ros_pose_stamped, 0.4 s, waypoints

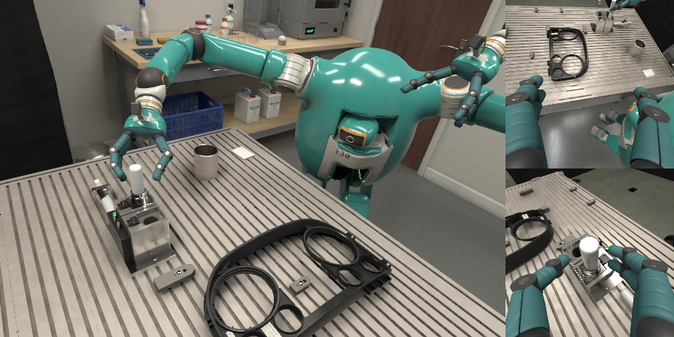R 528 -531 161, 80 16 -57, 19 -98 -2, 56, tips 0 -39 146, 12 34 147, -12 34 147. L 326 76 333, 35 -66 -67, -84 -53 8, 126, tips 0 75 145, 12 -74 147, -12 -74 147. Camera 1058 -239 563, -84 -8 -54, -15 99 8
right_pose: {position: {x: 0.5281, y: -0.5308, z: 0.1609}, orientation: {x: -0.884, y: -0.079, z: -0.459, w: 0.050}}
right_gripper: {position: 0.0557}
right_thumb: {thumb_x: 0.0000, thumb_y: -0.0386, thumb_z: 0.1456}
right_index: {index_x: 0.0115, index_y: 0.0343, index_z: 0.1466}
right_middle: {middle_x: -0.0115, middle_y: 0.0343, middle_z: 0.1466}
left_pose: {position: {x: 0.3260, y: 0.0760, z: 0.3325}, orientation: {x: 0.807, y: -0.428, z: 0.339, w: 0.227}}
left_gripper: {position: 0.1261}
left_thumb: {thumb_x: 0.0000, thumb_y: 0.0752, thumb_z: 0.1454}
left_index: {index_x: 0.0115, index_y: -0.0741, index_z: 0.1465}
left_middle: {middle_x: -0.0115, middle_y: -0.0741, middle_z: 0.1465}

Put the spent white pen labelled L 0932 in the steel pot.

right_pose: {position: {x: 0.5340, y: -0.5306, z: 0.1574}, orientation: {x: -0.884, y: -0.079, z: -0.459, w: 0.049}}
right_gripper: {position: 0.0416}
right_thumb: {thumb_x: 0.0000, thumb_y: -0.0304, thumb_z: 0.1456}
right_index: {index_x: 0.0115, index_y: 0.0279, index_z: 0.1466}
right_middle: {middle_x: -0.0115, middle_y: 0.0279, middle_z: 0.1466}
